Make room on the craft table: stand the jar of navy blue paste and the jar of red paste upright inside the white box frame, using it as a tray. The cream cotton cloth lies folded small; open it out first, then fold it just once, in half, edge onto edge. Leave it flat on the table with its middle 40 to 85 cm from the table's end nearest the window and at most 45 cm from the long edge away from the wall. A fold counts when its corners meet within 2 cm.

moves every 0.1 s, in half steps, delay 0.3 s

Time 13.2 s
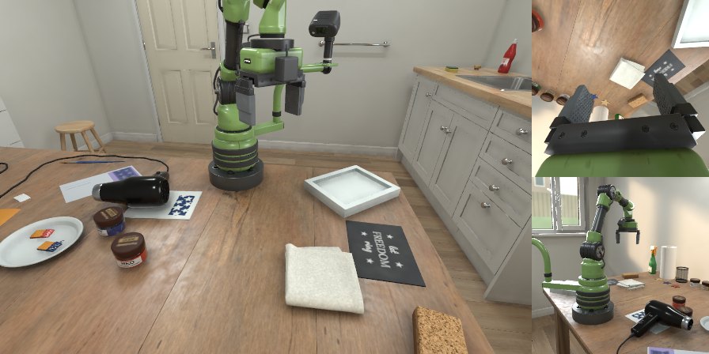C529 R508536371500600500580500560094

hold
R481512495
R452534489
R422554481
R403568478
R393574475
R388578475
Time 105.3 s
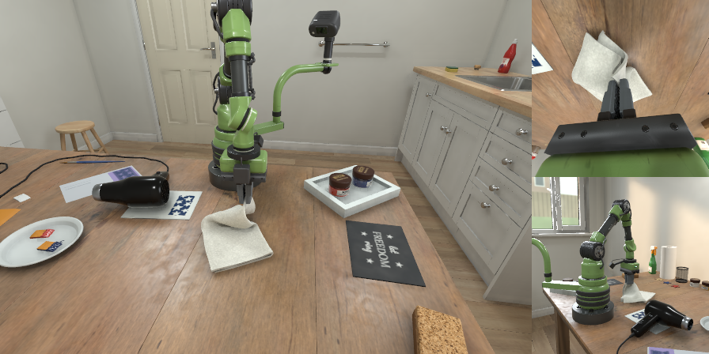C529 R496587379500600500600500492004

R547522521500506500500
R541522522
R528514516
hold
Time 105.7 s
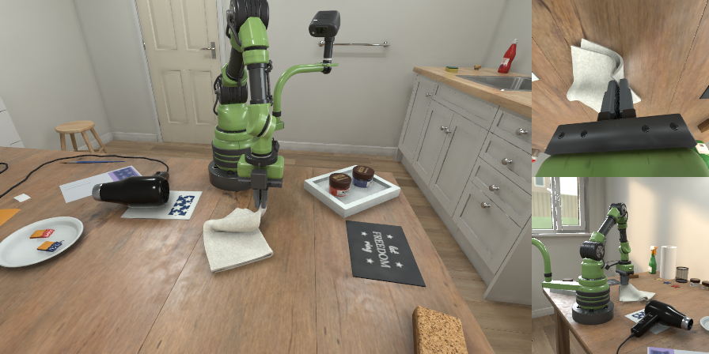C529 R505591381499600500599501488004

R504502502
hold
hold
hold
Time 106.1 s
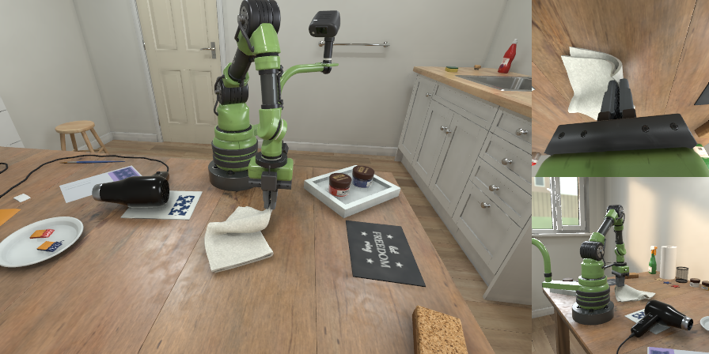C529 R508593383500600500599500487004

R511504515500506500500
R523508528500510500500
R533512541500512500500
R536516546500514500500
R536520546502514499500
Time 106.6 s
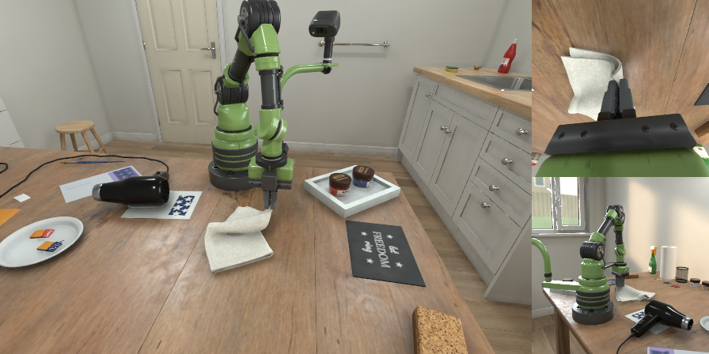C529 R509593384500600500599500486004

R534524543501512497500
R531528537499510498500
R528530532500510500500
R525532523
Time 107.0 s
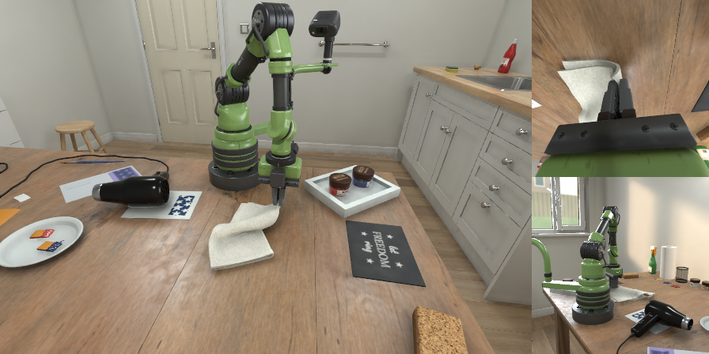C529 R515596392500600500598500478004

R523530512500504500518
R524520502
R526504496500500500513
R519474493
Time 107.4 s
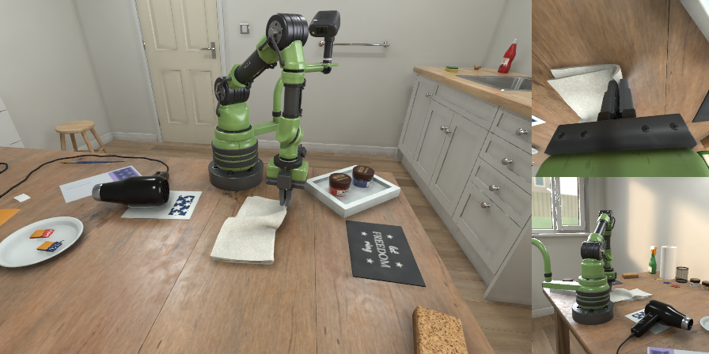C529 R520602397500600500596500473005

R507448489500498500505
R482432469500490500500
R453430444500480500503
R433436421500472500500
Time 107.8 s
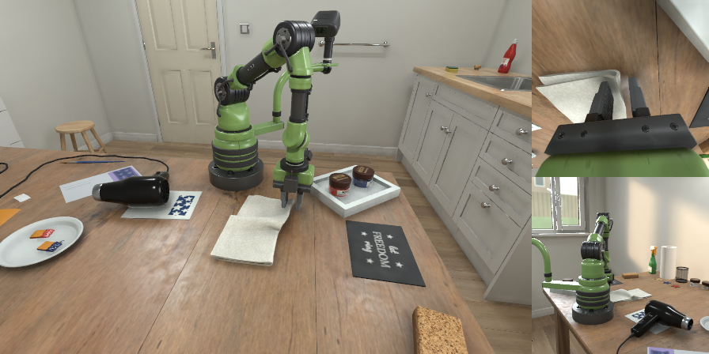C529 R524601397500600500596500473032

R420444408500466500503
R415450402500464500500
R413452403500464500500
R420456410498466501500
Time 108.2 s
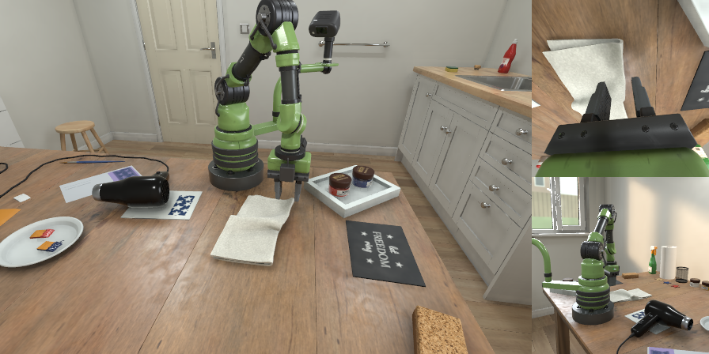C529 R516589387500600500599500485038

R432464424498472501500
R455476450499482503500
R478488474499490503505
hold
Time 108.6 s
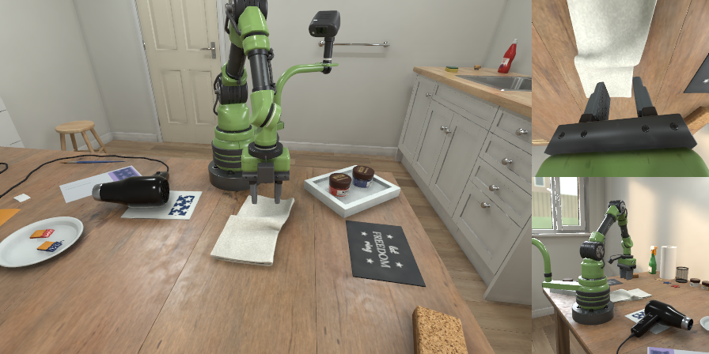C529 R503581371501600500600499505038

hold
R499502498500500500497
hold
hold
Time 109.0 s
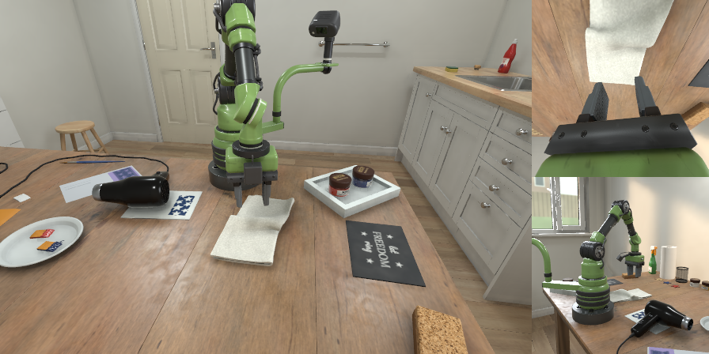C529 R499579366500600500599500511043

hold
R495510491499476498500
R489524481501450497500
R482538469501420495503
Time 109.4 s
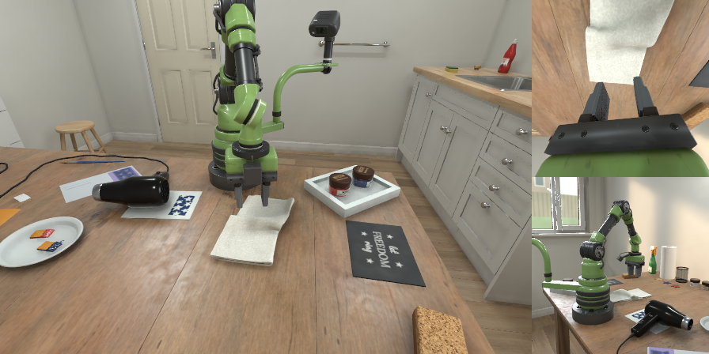C529 R498579366500600500599500511040

R478548462503402494500
R474554460503390494495
R473556458504384495500
R474556460504388495500
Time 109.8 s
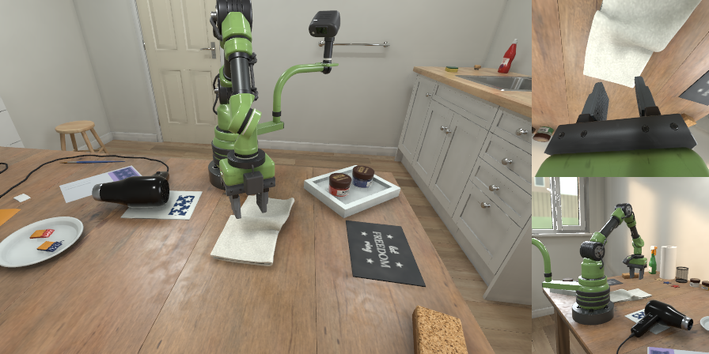C529 R496585362502600502587497549043

R476556463505398497500
R482560473503424498500
R488562484502452499500
R493554492
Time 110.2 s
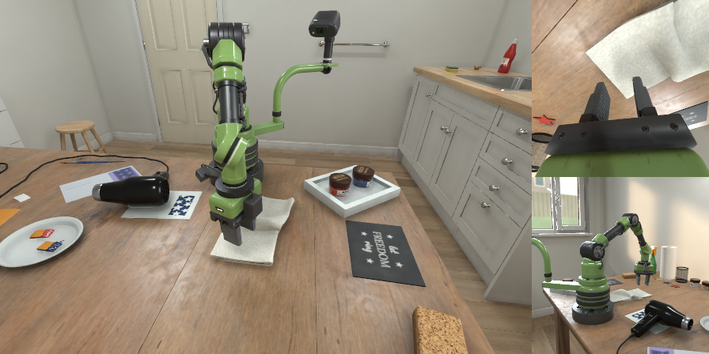C529 R492595355503600507539493592038

R498542497498490501490
R499524503
R502512508498500501491
R503504512
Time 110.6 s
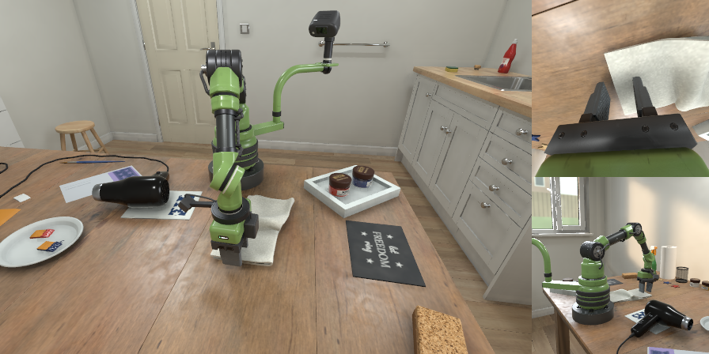C529 R490604353502600508519492598028

R503500512500500500491
R504500514
R504500514502500499495
R504500514500502500495
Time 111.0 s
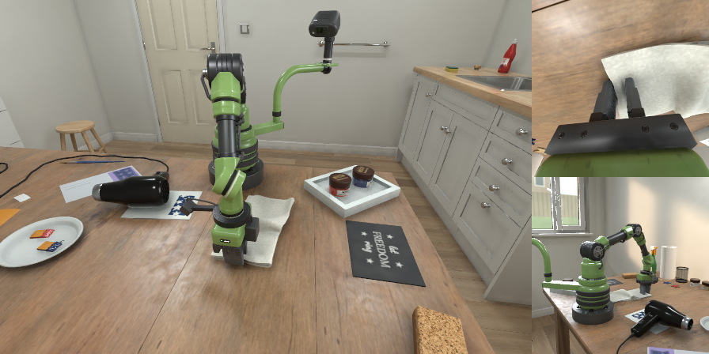C529 R490605354501600507518492598010

R503500512
R501502509500500500500
R500502504
hold
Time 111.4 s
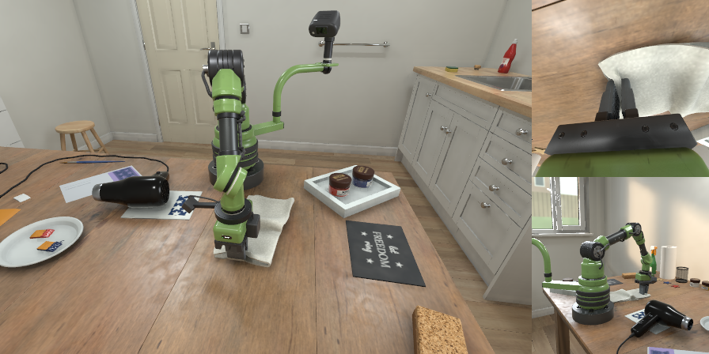C529 R491605356501600508519492598008

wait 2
R493490488492504502500
R487480473485508502500
R475478457485514502500
R466486446492518502500
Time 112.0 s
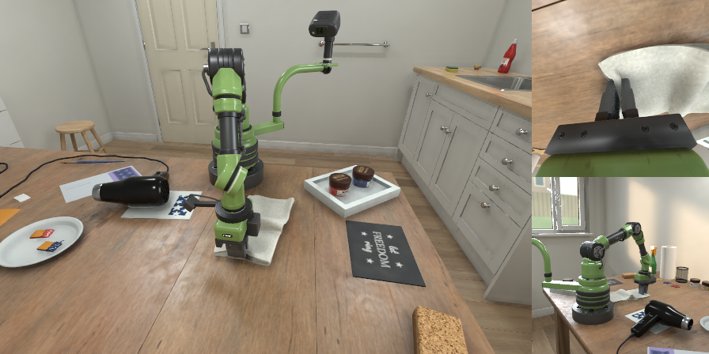C529 R491605357501600508519492598008

R456494445497520502500
R450500446498520501500
R445502449498520501500
R441504455498520501500
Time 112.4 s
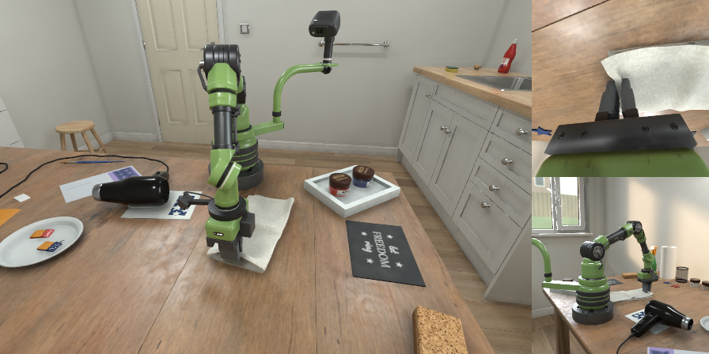C529 R486602349500600501527499596008

R444508463498518501500
R452512470500516500514
R466508474500510500500
R478498474500506500508
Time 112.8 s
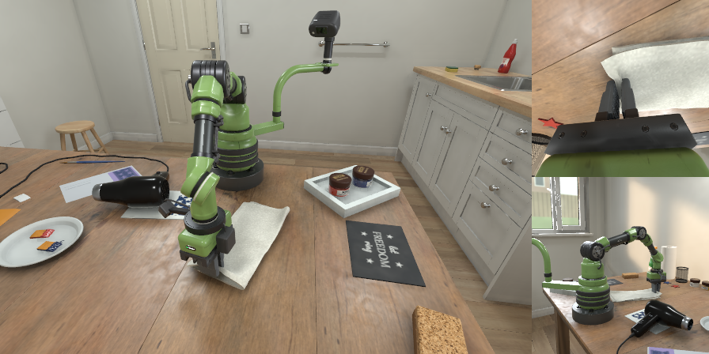C529 R477602341500600500538500592008

R489476481
R496452493498504501504
R505436516498518501500
R514430540500536500500
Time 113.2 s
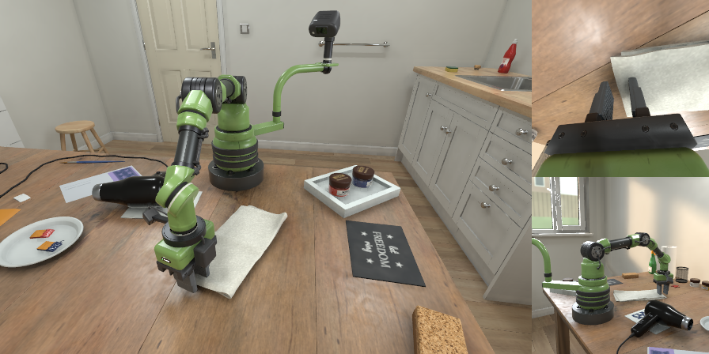C529 R471603336500600500544499590027

R526434568500560500500
R536438593500578500500
R542444607502592499500
R544452615502598499503
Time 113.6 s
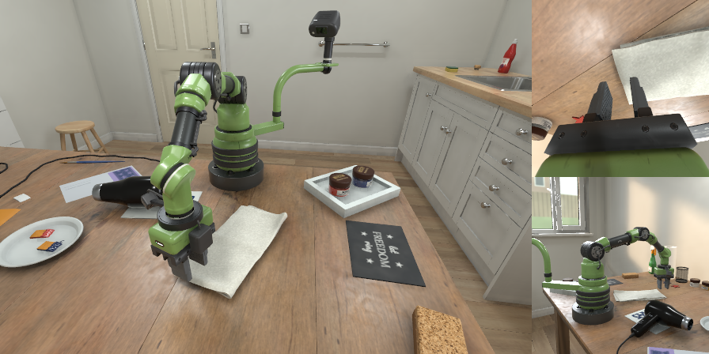C529 R472593340500600500555500583031

R546470619502602499500
R547488623502604499500
R547506623502606499500
R546516619502602499500
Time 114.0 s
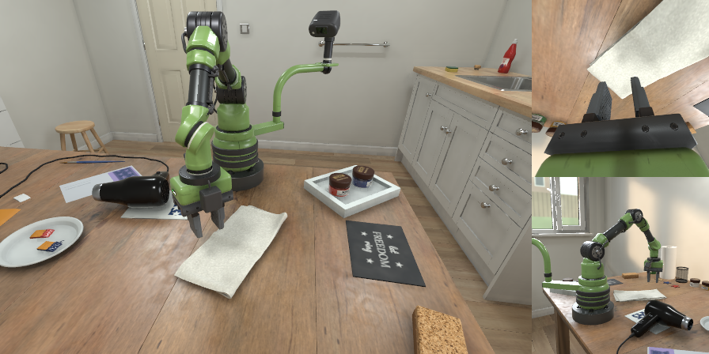C529 R479583357500600499590500544034

R539518602502588499500
R530514580502570499505
R518510550502544499500
R510504524502522499497
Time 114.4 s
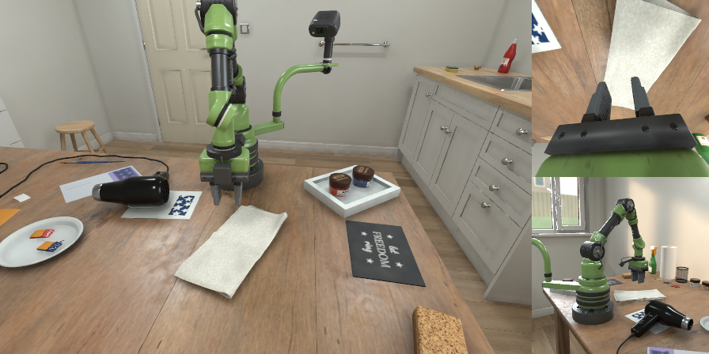C529 R487584378500600499599500484034

hold
R501500502
hold
hold
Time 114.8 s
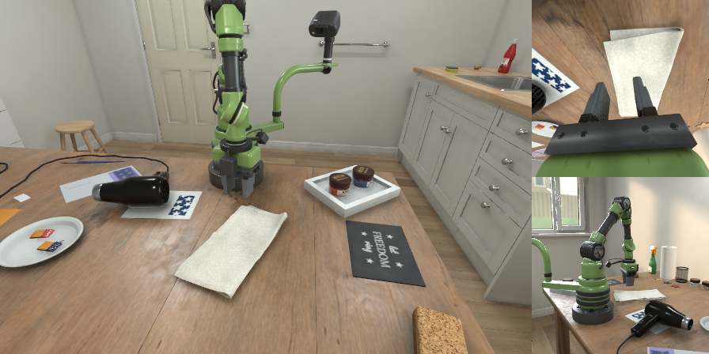C529 R490585386500600500592500460036

hold
hold
R496524516500502500497
R490548531500506500494
